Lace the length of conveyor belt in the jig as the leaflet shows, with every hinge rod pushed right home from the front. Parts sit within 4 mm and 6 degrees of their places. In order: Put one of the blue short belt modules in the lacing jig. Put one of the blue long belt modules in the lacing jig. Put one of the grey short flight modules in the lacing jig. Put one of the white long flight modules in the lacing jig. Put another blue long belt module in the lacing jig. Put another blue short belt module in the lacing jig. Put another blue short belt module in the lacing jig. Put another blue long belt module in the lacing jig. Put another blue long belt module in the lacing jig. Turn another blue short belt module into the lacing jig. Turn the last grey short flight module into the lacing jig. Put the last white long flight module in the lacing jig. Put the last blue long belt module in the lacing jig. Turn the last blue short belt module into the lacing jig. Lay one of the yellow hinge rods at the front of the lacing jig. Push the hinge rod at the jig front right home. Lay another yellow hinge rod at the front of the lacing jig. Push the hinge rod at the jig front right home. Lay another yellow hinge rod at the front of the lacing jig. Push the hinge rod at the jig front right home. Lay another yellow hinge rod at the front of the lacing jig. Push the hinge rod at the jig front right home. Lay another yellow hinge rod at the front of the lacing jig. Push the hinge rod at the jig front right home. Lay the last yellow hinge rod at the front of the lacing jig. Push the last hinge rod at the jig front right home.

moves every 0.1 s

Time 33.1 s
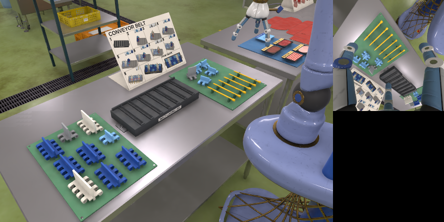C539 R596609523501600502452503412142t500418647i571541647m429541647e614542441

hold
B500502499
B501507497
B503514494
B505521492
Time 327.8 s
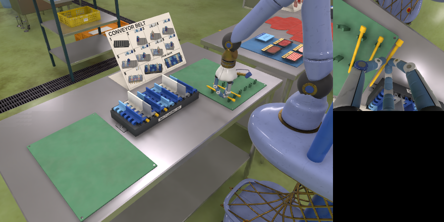C539 R566665490503600503426504433003t500485647i506504647m494504646e608545461

R465501464
R464501465
R464501467
R464502468
R466501469
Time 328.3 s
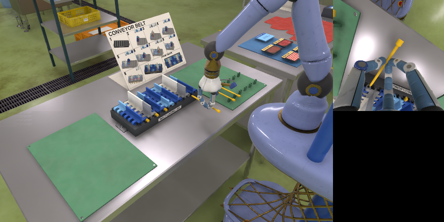C539 R546665471503600503426504433003t500485647i506504647m494504646e598548458

R468501471e480508492
R472501475499500501500
R476502479
R480502483
R484502486
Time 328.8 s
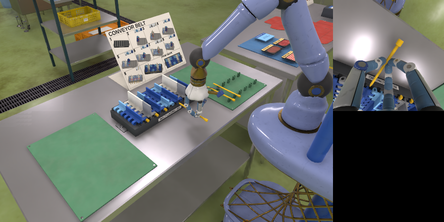C539 R533666459503600502426504433003t500485647i506504647m494504646e588552455

R488501489
R492501493
R495500496
hold
hold
hold
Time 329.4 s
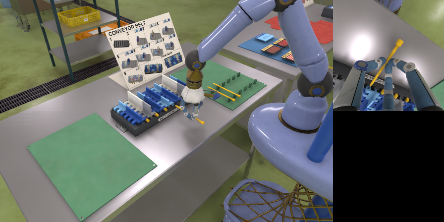C539 R529667456502600502426503433003t500485647i506504647m494504646e585554454

R500500501
R499500502499499500500
R498500504
R497500504499499499500
R497499504
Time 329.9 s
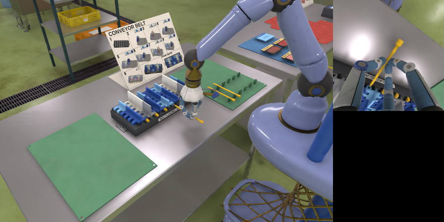C539 R528667458503600501427503432003t500485647i506504647m494504646e585555455

R497499504
R497500504
R496500505
R496500505
R496500504
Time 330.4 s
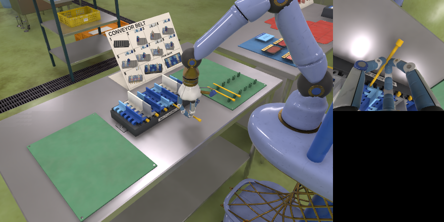C539 R526667460503600501427503432003t500485647i506504647m494504646e583556456

R497500504
R497500504
R497499504
R496499504
R496500504
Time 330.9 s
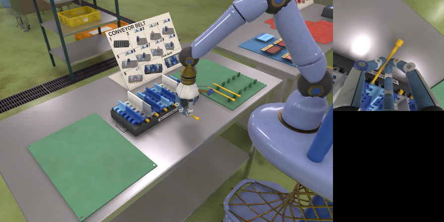C539 R524667463503600501427503432003t500485647i506504647m494504646e582557457

R496500504
R496500504
R496500504
R497500504
R497500504
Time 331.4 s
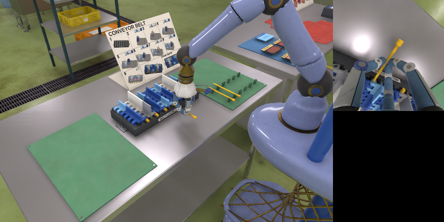C539 R522667465503600501427503432003t500485647i506504647m494504646e581558458

R497499504
R496499504
R496500504
R496500504
R496500504
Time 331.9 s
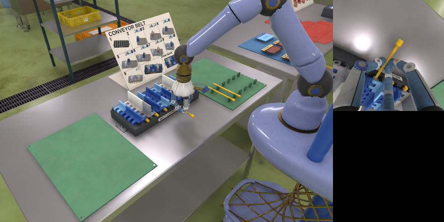C539 R520667467503600501427503432003t500485647i506504647m494504646e580559460

R496500504
hold
R499500501
hold
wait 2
Rt500503499i496497498m504498498
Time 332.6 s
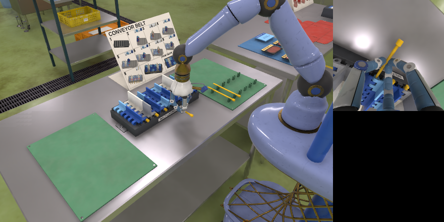C539 R519667468503600501427503432003t500485647i506504647m494504646e579560460

Rt500501500i499500500m501500500
Rt500499500i501501500m499500500
Rt500499500i501501500m499501500
Rt500498499i502501499m498501499
Rt500497499i502501499m498501499
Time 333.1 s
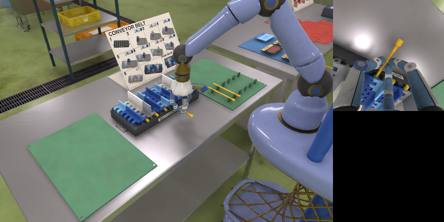C539 R519667468503600501427503432008t500483647i508505647m492505647e579560460

Rt500495500i509504500m492504500
Rt500497500i508504500
Rt500501500
Rt500503500
Rm499501500
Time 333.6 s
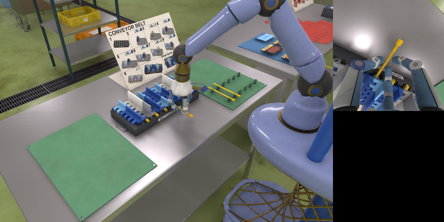C539 R519667468503600501427503432021t500481647i516509646m485509647e579560460

hold
hold
R501493500
R502486499
R504484496501500500500
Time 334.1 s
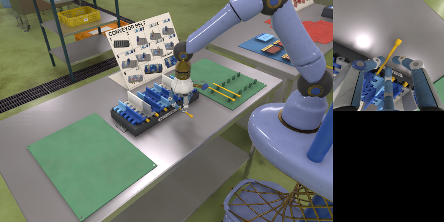C539 R520663468503600501427503432021t500482647i516509646m484509647e580558460

R506485493502498501500t500503500i498499500m502499500
R510491490505493503500t500502499i497499499m503498499
R514496488508490504500t500508496i490494495m510494495
R515499487509488505500t500504500i497498500m503498500
R515500486509488505500i499499502m502499502
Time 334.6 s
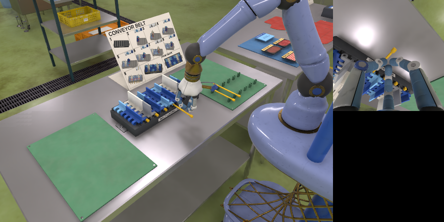C539 R526660462494599513438507422008t500488645i510506645m490506645e588552453

R516500486510487505500t500501502i500500502
R516500486510487506500t500503501i497498501m503498501
R515500486510488506500t500504500i496498500m505497500
R515501487510488505500t500505500i496498500m505497499
R512507489510488505500t500505500i495497500m505497499
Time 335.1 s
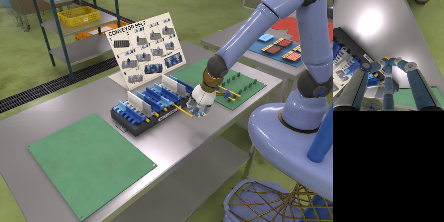C539 R533660455479594528457517411001t500492647i508504647m493504647e598547444

R509512492509489505500t500502499i497498499m504498498
R506516495506492503500t500510495i487493492m514492492
R502517498503495502500t500518489i478487483m523486483
R499513502t500523485i472484477m529483476
R497506504501500500500
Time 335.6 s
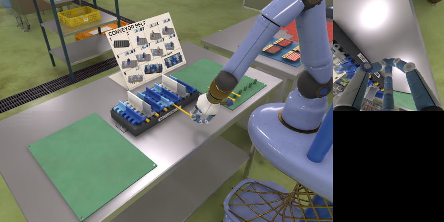C539 R534668454471590533465522409000t500494646i505503646m495503647e595548439

R497502503
hold
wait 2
R500500501
R498500503
R496500504
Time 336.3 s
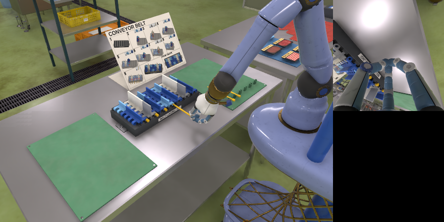C539 R533668455472590533465523409000t500494646i505503646m495503647e593549439

R496500504
R497500504
R497499504
R496499504
R496499504
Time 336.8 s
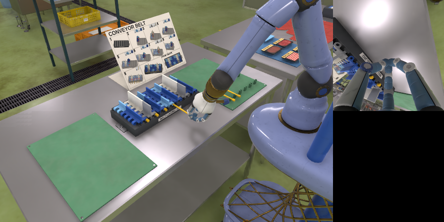C539 R531668457472590533465523409000t500494646i505503646m495503647e592549440

R496500504
R497500504
R497499504
R497499504
R496499504
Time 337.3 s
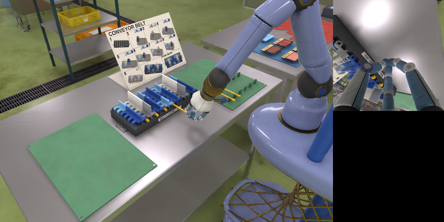C539 R529668460472590533465523409000t500494646i505503646m495503647e591550441

R496499504
R496499503
R496500503
R496500504
R497499505
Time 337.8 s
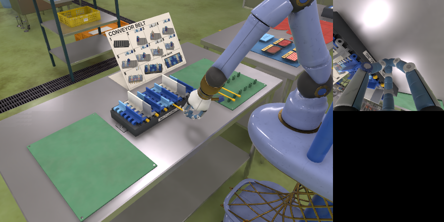C539 R527668461472590533465523409000t500494646i505503646m495503647e590550442

R497499504
R496499504
R496499504
R496499504
R497499504
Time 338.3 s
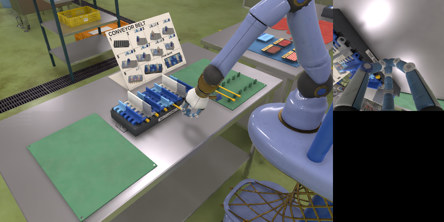C539 R525667464472590533465523409000t500494646i505503646m495503647e589551443

R497499504
R496500504
R496500504
R496500504
R497499504
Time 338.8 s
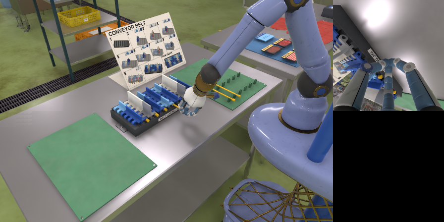C539 R523667466472590533465523409000t500494646i505503646m495503647e588551444

R497499504
R496500503
R496500503
R496500504
R497500504
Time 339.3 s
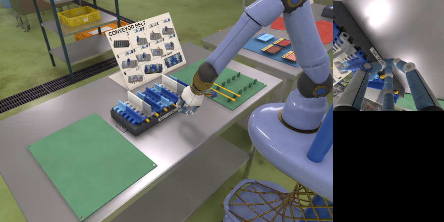C539 R521667468472590533465523409000t500494646i505503646m495503647e587552445

R497500504
R497499504
R496499504
R496500504
R496500504
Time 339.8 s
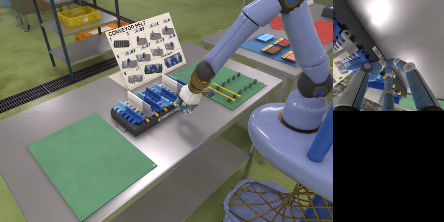C539 R519667470472590533465523409000t500494646i505503646m495503647e586553447

R497500504
R497500503
R496500503
R496500504
R497500504
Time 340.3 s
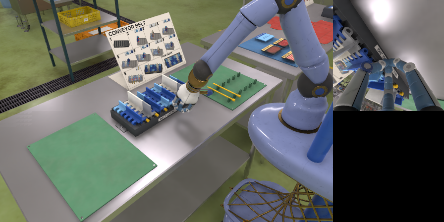C539 R517667472472590533465523409000t500494646i505503646m495503647e585554448

R497499504
R496499504
R496499504
R497500504
R497500504
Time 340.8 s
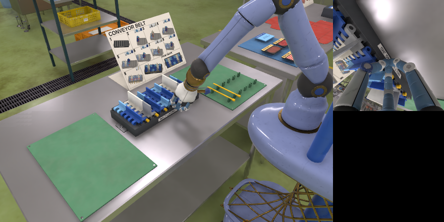C539 R515667474472590533465523409000t500494646i505503646m495503647e584554449

R496500504
R496500504
R498499504
R498499503
hold
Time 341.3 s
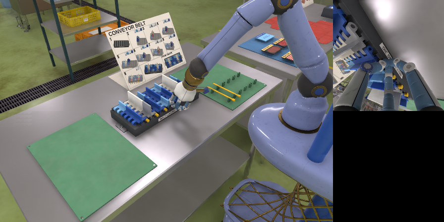C539 R514667475472590533465523409000t500495646i506503646m495504647e583555450

hold
R504499497
R510498491
R518497486499501500500
R524495486498503499500
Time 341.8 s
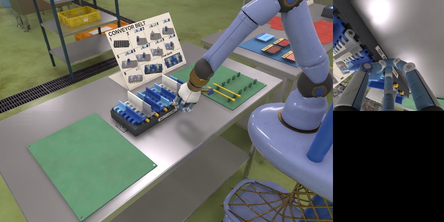C539 R520666471472590533464522409000t500494646i505503646m495503647e586553448

R530493496495507497500
R535491507492510496500
R537490517491511495500
R538490522490512494500t500521486i474485478
R538491526490513494500t500516490i480488484m521487483
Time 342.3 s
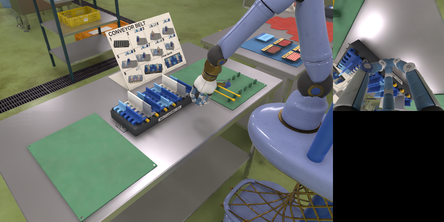C539 R539662477484596523448512415000t500494646i505503646m495503647e599547453

R537493528490513494500t500505497i492495495m508495494
R537496529490513494500t500493500i505503500m494503499
R536497531490513494500t500497500i502502500m497501500
R535498532490513494500t500493500i506504500m494504500
R534499532490512495500t500497501i504502501m497502501
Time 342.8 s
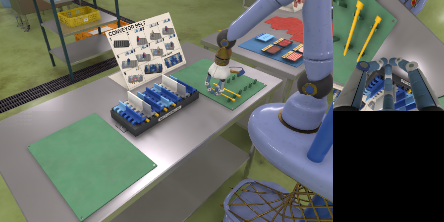C539 R559660493498600507430504429008t500487646i510506646m490506646e609545459

R533500532493508496500t500492500i508504500m493504500
R533501531497505497500t500494500m494504500
R529504526m495503500
R525507522
R519510517
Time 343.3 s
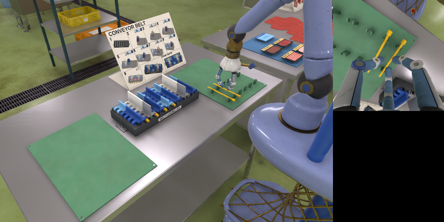C539 R575662507501600502426502433022t500481646i517509646m483510646e612545465

R514511513500500500500
R509510508
R505507505
R502503502
R501501501
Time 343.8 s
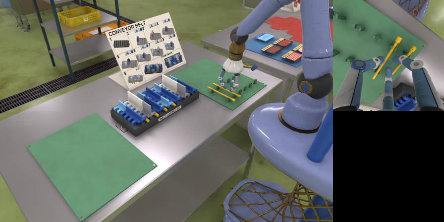C539 R579666511501600502426502433022t500481646i517509646m483510647e612547469

hold
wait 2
R500504499
R501509498
R501511499
R501511500
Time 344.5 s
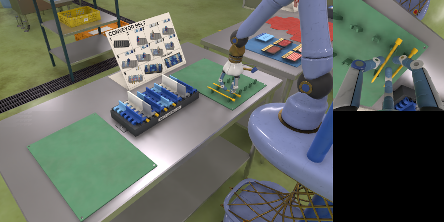C539 R579669510501600502426502433023t500481646i517509646m483510647e610547471

R501508500
R500506500
hold
hold
hold
Rt500502500i498499500m502499500
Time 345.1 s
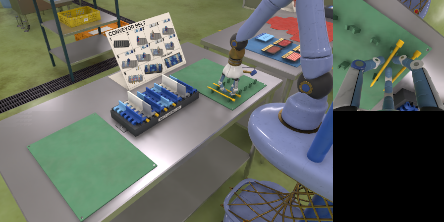C539 R579672510501600502426502433023t500481646i517509646m483510647e609548473

Rt500505500i496498500m504497500
hold
Rt500505500i496498500m504497500
Rt500505500i496498500m505498500
Rt500499500i496498500m505498500
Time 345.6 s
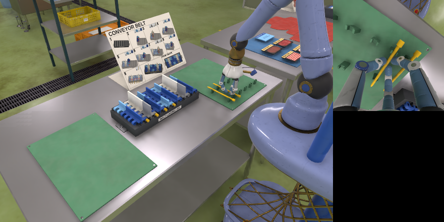C539 R579672510501600502426502433012t500487647i512507647m488507647e609548473

Rt500499500i496497500m500500499
Ri495497500
Rt500505498i497498498m504497498
Rt500508496i494496495m509494496
Rt500509496m509494496
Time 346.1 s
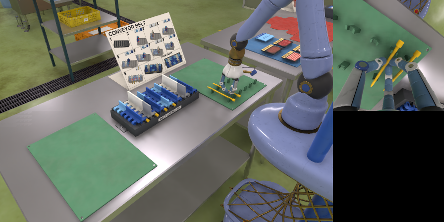C539 R579672510501600502426502433006t500486646i507506646m492506645e609548473

Ri495495497m506495497
Rt500507497i495496497m506495497
hold
hold
R500495500
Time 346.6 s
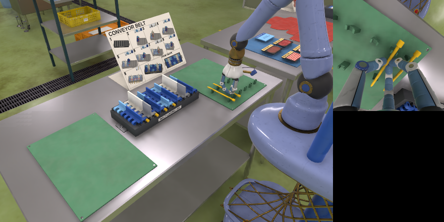C539 R579672510501600502426502433004t500487646i507506645m493505646e609548473

R500490500
R499485498
R497483496
R493488488
R488494479
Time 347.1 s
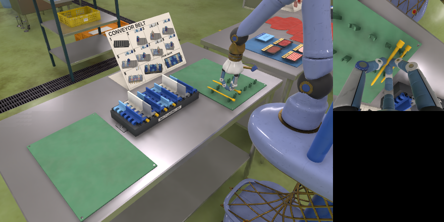C539 R577665506501600502426502433004t500487646i507505645m493505646e612546467

R483498473
R480499470
R478500467
R474501465
R470501465
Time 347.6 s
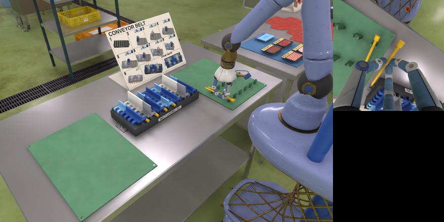C539 R565665489501600503426503433004t500487646i507505645m494505646e609545461

R468502468
R469502470
R470502473500500501500
R472501476e482505493
R475501479
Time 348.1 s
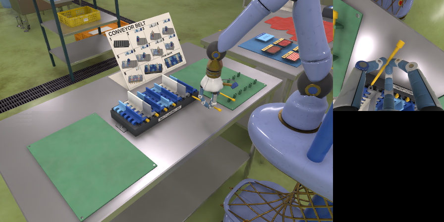C539 R548666473501600503426503433004t500487646i507505645m494505646e599548459

R479502482
R483502485
R486502488
R489502491
R492501494
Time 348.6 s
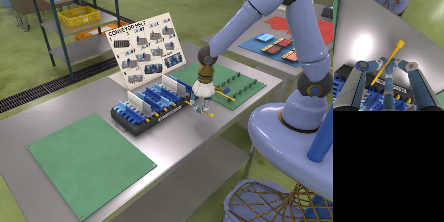C539 R540667467501600503426503433004t500487646i507505645m494505645e593550457

R496500496
R498500498
hold
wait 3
R499499500
R499499501501500501500
